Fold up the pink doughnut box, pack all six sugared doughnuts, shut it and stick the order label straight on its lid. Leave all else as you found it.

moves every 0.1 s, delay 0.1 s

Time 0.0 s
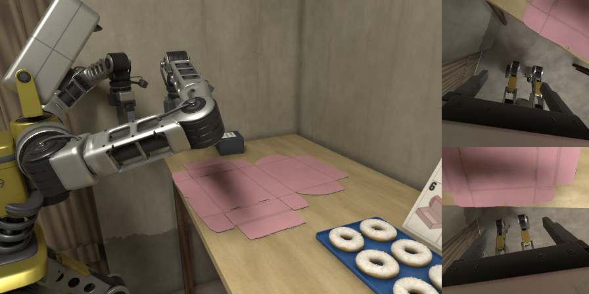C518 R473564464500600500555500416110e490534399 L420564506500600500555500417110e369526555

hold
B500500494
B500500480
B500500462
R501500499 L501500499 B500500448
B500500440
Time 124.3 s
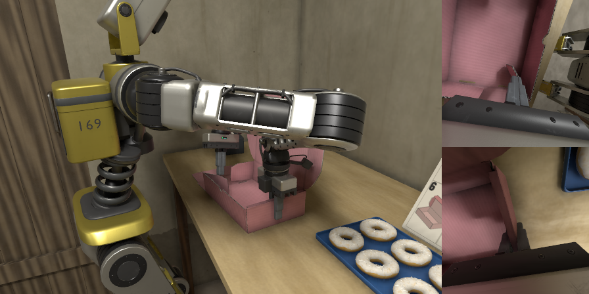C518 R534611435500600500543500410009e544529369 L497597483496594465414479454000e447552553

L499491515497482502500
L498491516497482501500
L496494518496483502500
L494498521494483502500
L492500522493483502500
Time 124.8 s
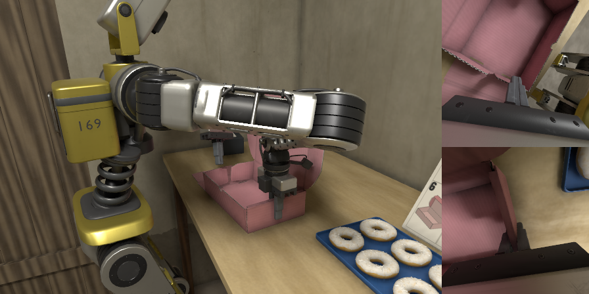C518 R534611435500600500543500410009e544529369 L496593492505591459434472430000e434549559

L490501524494484502500e466488507
L491501524494484503500e467486506
L492500524493484503500
L492499524493483502500
L492500524493483502500
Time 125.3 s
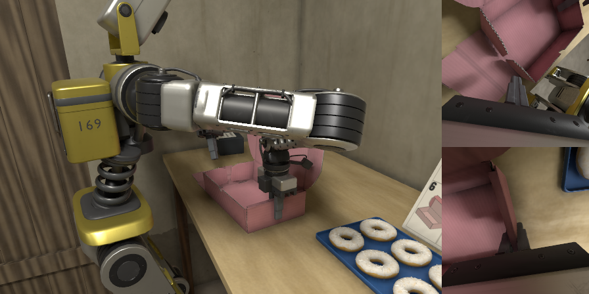C518 R534611435500600500543500410009e544529369 L492593505514586451460460418000e416543562

R500501500501500501500 L493500524493484502500
R500501500503500502500 L493501523493484503500
R500501500504500502500 L492502523492484504500
R501501499504500502500 L491504524491486505500
R500501499504500502500 L490507525490487506500
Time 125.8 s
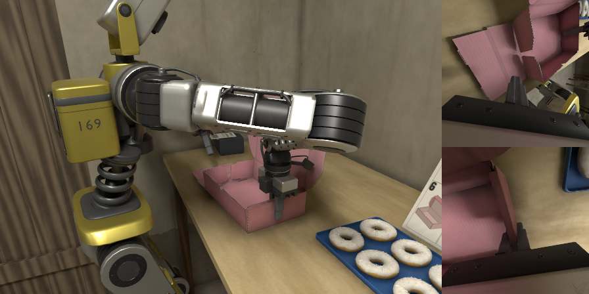C518 R534611434498600504543504410009e543529366 L488594518525580445488447416000e404536561

R500501499504500502500 L490508525490487507500
R500501499503500502500 L490508526490487507500
R500501500503500502500 L490508525490488507500
L490508525489488507500
L492511523490488507500
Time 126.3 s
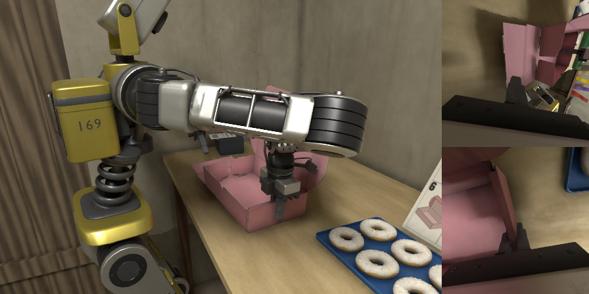C518 R534611434496599509542510410009e542529362 L483598532529573438515432428000e399534560

L497523513491491505500
L501532502493494503500
L502524498
hold
hold
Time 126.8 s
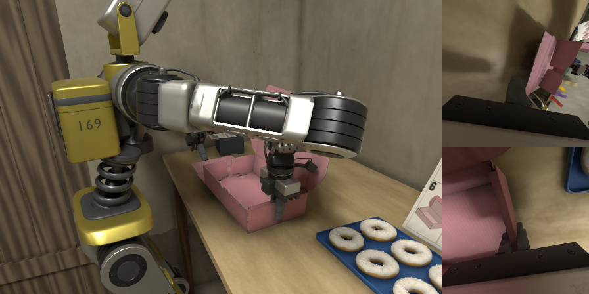C518 R534611434496599509542510410009e542529362 L482608536532567433528426439000e402539560

L500500500500500501500
hold
hold
L504507494
L509512487
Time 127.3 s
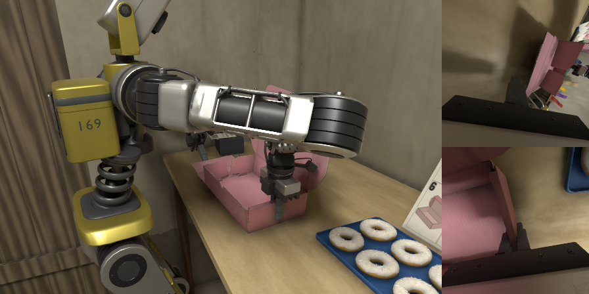C518 R534611434496599509542510410009e542529362 L482608536531567433529426439000e402540560

L510511484
L510505484
R499501500499500500500 L508497487
R499501501497500499500 L506490490
R499501501496500498500 L504483493
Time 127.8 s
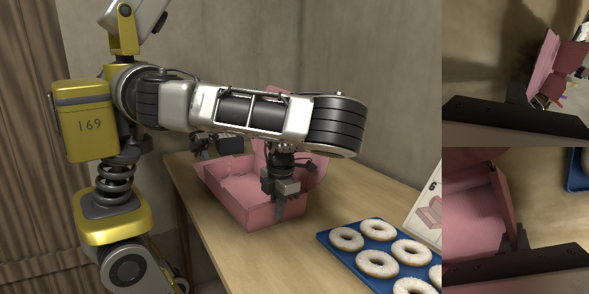C518 R534611434496600508542509410009e542529364 L487611528531567433529426439000e405543560

R499501501496500498500 L504478493
R499501501496500498500 L505475490
R499501501496500498500 L506475488
L508475486501500500500
L509476484
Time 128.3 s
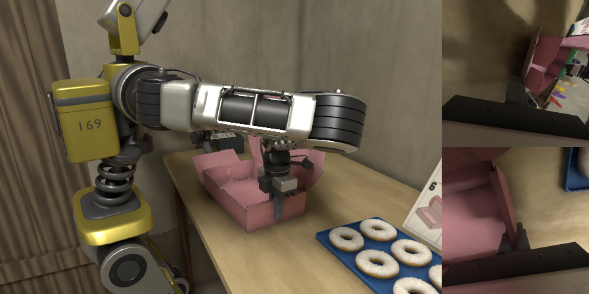C518 R534611435500600501542501409009e544529368 L489599523531568433529426439000e404539561

R500501499 L510478481502500501500e506494503
L510480480504500502500
L511483479506500503500
L510486479507500504500
L511489480508500505500
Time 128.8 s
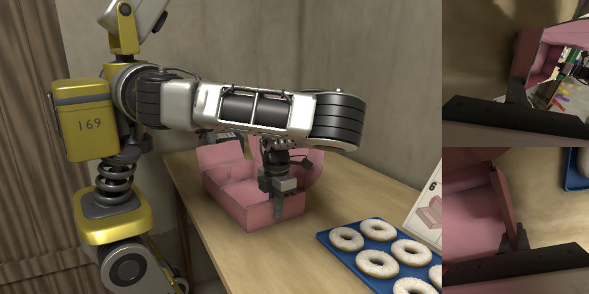C518 R534611435500600501542501409009e544529368 L494588513529574439531433433000e409538562

L511491482508500504500
L510494484507500503500
L509495486506499503500
L508495486506499503500
L507496487506500503500
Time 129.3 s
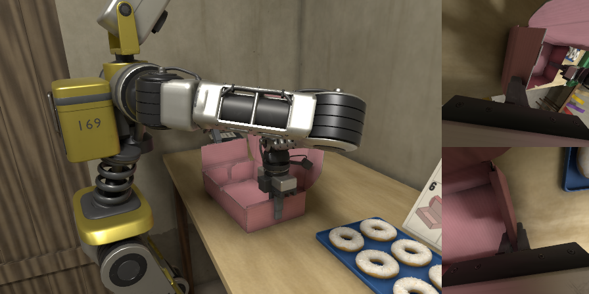C518 R534611435500600501542501409009e544529368 L499585504524583450536445425000e422541562

L504498492
L502499497501500501500
hold
hold
L502500496501500501500
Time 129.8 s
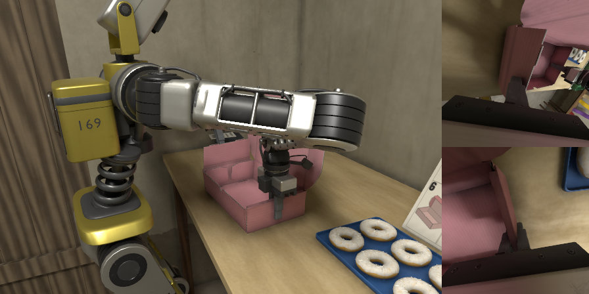C518 R534611435500600501542501409009e544529368 L500584501522586454537449422000e426541562

L504500493503500501516
L504501494505499500500
L504503498507498498533
L503505500507497497500
L504505501507497497518
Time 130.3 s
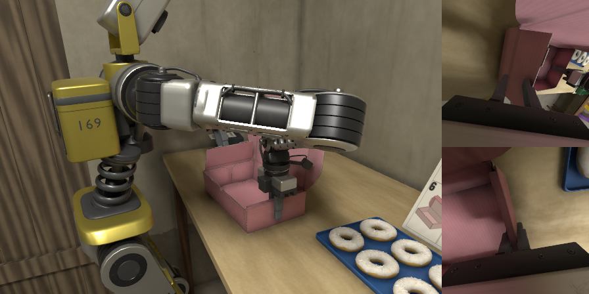C518 R534611435500600501542501409009e544529368 L502585499524589462538455419035e430542561

L504507501506497497500
L505507499506498498513
R499501501500499500500 L505509497506498499500
L507510496505499499506
L506512496504499501500
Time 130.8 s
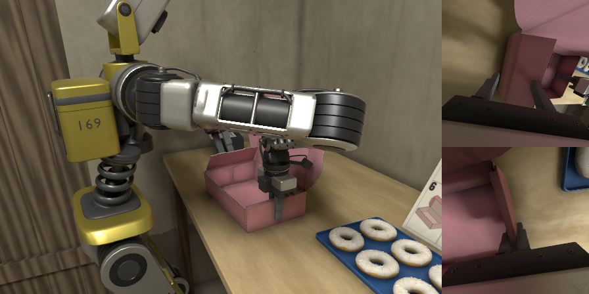C518 R534611434500600500542500409009e544529369 L504588498529592473540463416072e434544560

L505513495503499502500
L505514494503500502500e514505496
L506515493503500501500e514505496
L505515494503500501500
L505514495502499501503
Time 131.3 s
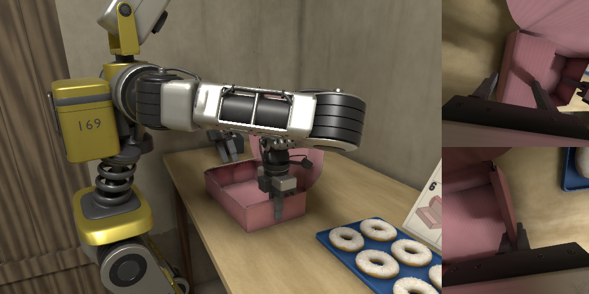C518 R534611435500600500542500409009e544529369 L507595494528593478540468414072e441548557

L503509497501500501503
L501504498501500501496
hold
R500501500 L500501501500500500500
hold
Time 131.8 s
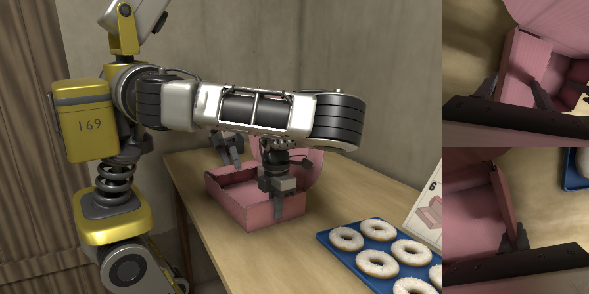C518 R534611435500600500542500409009e544529368 L508598493527594480541470414070e443549556

hold
L500501500
hold
hold
L501506499502500502497
L502512498503501504493
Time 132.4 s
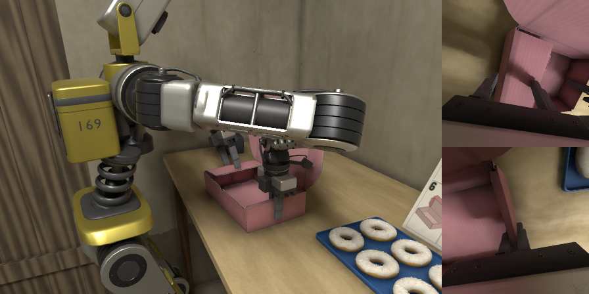C518 R534611435500600500542500409009e544529368 L508598493526594480541470414068e443549556

L502514499505501505500
L501513499507501506493
L499512500507501507500
L497513500507501508491
L496513501506500509500
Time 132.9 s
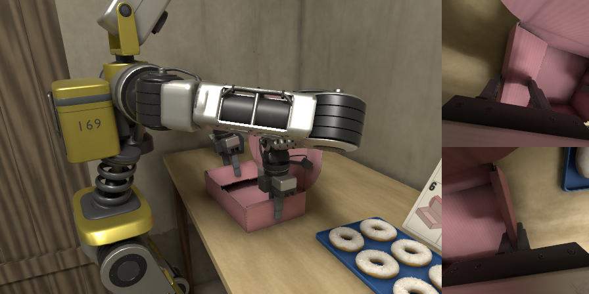C518 R534611435500600500542500409009e544529368 L508605493516598490541485410048e451551552

L496513501505500508490
L496513503504501507500
L496512503504501506490
L496510504504500506488
L496508503502500506500
